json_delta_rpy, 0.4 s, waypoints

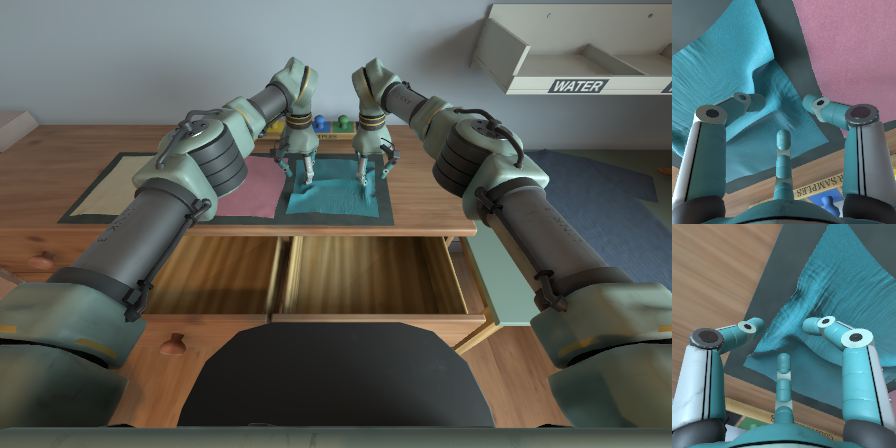R 664 -94 920, 0 -8 -100, 2 100 -8, 48, tips 0 -32 147, 27 16 147, -27 16 147. L 669 97 919, 0 7 -100, 2 100 7, 47, tips 0 32 146, 27 -16 147, -27 -16 146. Base. Head 0 50. Camera 105 0 1389, 63 0 -77, 0 -100 0

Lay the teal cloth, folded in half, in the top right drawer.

{"right": {"position": {"x": 0.7, "y": 1.9, "z": -2.4}, "rotation": {"roll": 0.5, "pitch": 0.1, "yaw": 0.0}, "grip": 0.24, "thumb": {"thumb_x": 0.0, "thumb_y": 4.0, "thumb_z": -1.0}, "index": {"index_x": -5.0, "index_y": -3.0, "index_z": -1.5}, "middle": {"middle_x": 5.0, "middle_y": -3.0, "middle_z": -1.5}}, "left": {"position": {"x": 0.3, "y": -2.9, "z": -2.2}, "grip": 0.24, "thumb": {"thumb_x": 0.0, "thumb_y": -4.5, "thumb_z": -0.5}, "index": {"index_x": -5.5, "index_y": 3.0, "index_z": -1.5}, "middle": {"middle_x": 5.0, "middle_y": 3.5, "middle_z": -1.0}}, "base": {"forward": -0.1, "left": 0.1, "turn_left": 0.0}}
